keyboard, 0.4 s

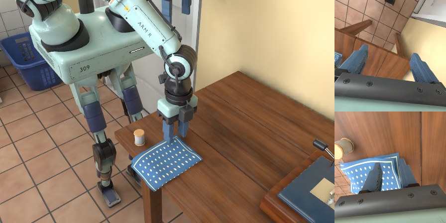R 24 562 576, -4 100 -3, 81 5 59, 38. L 32 355 905, 0 100 0, 60 0 80, 91. Camera 591, 0 64 77, 100 0 0

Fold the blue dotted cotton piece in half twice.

R> f10
